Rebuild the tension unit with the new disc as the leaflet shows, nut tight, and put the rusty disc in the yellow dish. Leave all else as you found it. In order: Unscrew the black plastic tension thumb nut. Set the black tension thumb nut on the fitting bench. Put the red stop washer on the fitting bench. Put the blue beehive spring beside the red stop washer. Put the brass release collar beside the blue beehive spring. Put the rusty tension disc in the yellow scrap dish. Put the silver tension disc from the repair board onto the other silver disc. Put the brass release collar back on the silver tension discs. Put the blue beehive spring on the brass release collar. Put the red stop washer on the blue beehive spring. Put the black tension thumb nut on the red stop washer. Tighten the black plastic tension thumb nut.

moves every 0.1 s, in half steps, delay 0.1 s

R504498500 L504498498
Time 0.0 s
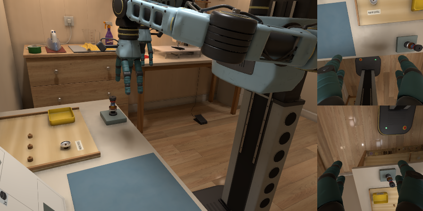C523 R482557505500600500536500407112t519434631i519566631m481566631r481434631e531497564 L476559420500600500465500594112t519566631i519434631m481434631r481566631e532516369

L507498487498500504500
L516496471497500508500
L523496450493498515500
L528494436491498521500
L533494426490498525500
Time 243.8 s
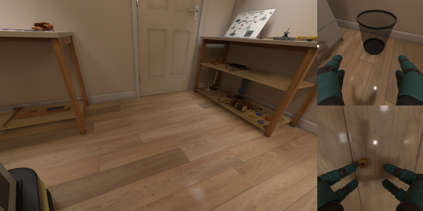C529 R238685221500600500532500405048t518468616i519532616m481532616r481468616e265609289 L293606147439557445433500574112t519566631i519434631m481434631r481566631e400565155

hold
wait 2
R499500504t500505496i500495496m500495496r500505496
R497502510
R496504517t500504496i500496496m500496496r500504496
R495508519t500503497i500497497m500497497r500503497
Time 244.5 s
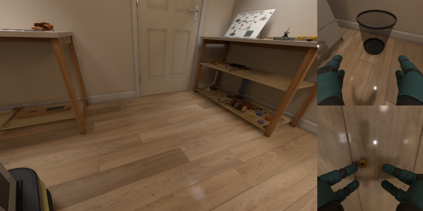C529 R238685221500600500532500405041t519472613i519529613m481529613r481471613e265609289 L293606147439557445433500574112t519566631i519434631m481434631r481566631e400565155

R494510517m500498497r500502497
R496512515t500502499i500497499m500497499r500503499
R497512508t500501500i500499500m500499500r500500499
R499510504t500499500i500500499m500500499
R498508502t500499500
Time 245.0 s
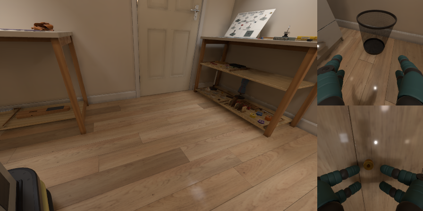C529 R237687224500600500532500405033t519475610i519525610m481525610r481475610e265610291 L293606147439557445433500574112t519566631i519434631m481434631r481566631e400565155

hold
hold
hold
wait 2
R500502500
R500504500
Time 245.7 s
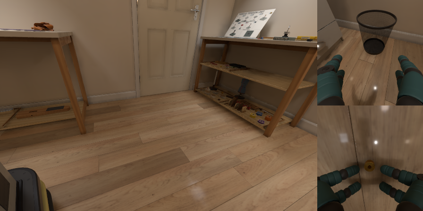C529 R237688224500600500532500405034t519474610i519525609m481525609r481475610e265610291 L293606147439557445433500574112t519566631i519434631m481434631r481566631e400565155

R500506500
R500506500
R500506500
R500506500
R500506500
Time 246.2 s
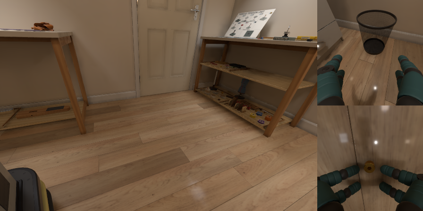C529 R237690224500600500532500405034t519474610i519525609m481525609r481475610e266610290 L293606147439557445433500574112t519566631i519434631m481434631r481566631e400565155

hold
R502504500
R502504500
R500504500
R500506500
R500498500
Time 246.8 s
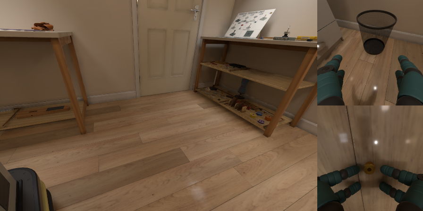C529 R237691224500600500531500405034t519475610i519525609m481525609r481475609e266610290 L293606147439557445433500574112t519566631i519434631m481434631r481566631e400565155

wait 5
R500500502
hold
R500502500
R500502500
hold
hold
Rt500503500i500497500m500496500r500503500
Rt500505500i500495500m500495500r500505500
Rm500495500
Rt500505500i500495500m500495500r500505500
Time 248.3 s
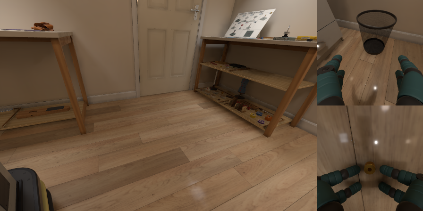C529 R237691224500600501532500405030t519477609i519523609m481522609r481477609e266610290 L293606147439557445433500574112t519566631i519434631m481434631r481566631e400565155

Rt500505500i500495500m500495500r500505500
Rt500505500i500495500m500495500r500505500
Rt500505500i500495500m500495500r500505500
Rt500505500i500495500m500495500r500505500
Rt500499500i500501500m500495500r500505500
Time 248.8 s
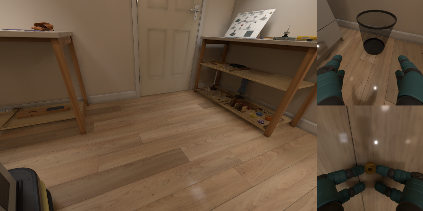C529 R237691224500600500532500405016t519484609i519517609m481515609r481484609e266610290 L293606147439557445433500574112t519566631i519434631m481434631r481566631e400565155

Rt500499499i500501499m500495500r500505500
Rm500495500r500505500
Rm500495500r500505500
Rm500495500r500505500
Rm500496500r500505500
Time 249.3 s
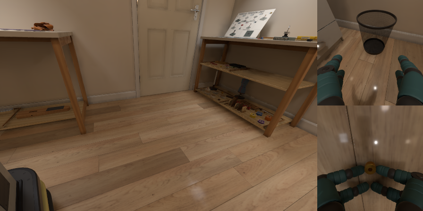C529 R237691224500600500532500405017t519484609i519517609m481508609r481491609e266610290 L293606147439557445433500574112t519566631i519434631m481434631r481566631e400565155

Rt500501499i500498499m500499499r500501499
Rt500503499i500495498m500497497r500503497
Rt500503498i500495497
Rt500503499i500495498m500496497
Rt500503499r500503498
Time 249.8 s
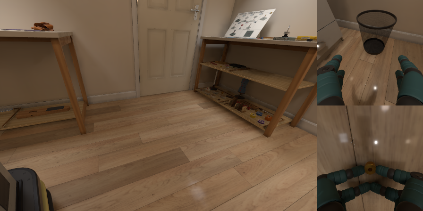C529 R237691224500600500532500405015t519485608i519516608m481506608r481493608e266610290 L293606147439557445433500574112t519566631i519434631m481434631r481566631e400565155

hold
hold
R500496500
R500494500
R500488500i500496498m500497498
R500484500t500501499i500498499m500499499r500501499
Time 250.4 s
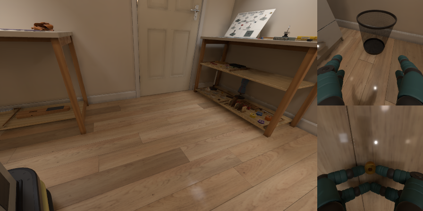C529 R237691224500600500532500405015t519485609i519516609m481506608r481493608e266610290 L293606147439557445433500574112t519566631i519434631m481434631r481566631e400565155

R500478500
R498476502
R498474500
R498474500
R500476498
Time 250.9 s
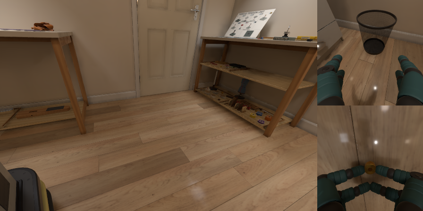C529 R236687224500600500532500405015t519484609i519516609m481506608r481493608e265610292 L293606147439557445433500574112t519566631i519434631m481434631r481566631e400565155

R500480500
R500486500
hold
hold
hold
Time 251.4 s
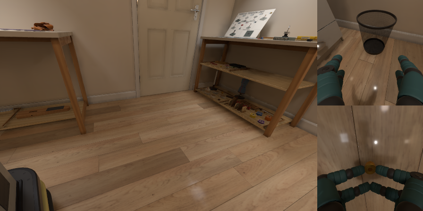C529 R236684224500600500532500405015t519484609i519516609m481506608r481493608e264609293 L293606147439557445433500574112t519566631i519434631m481434631r481566631e400565155

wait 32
R502492502
R507486503
R509478505
R509472505
R511464505
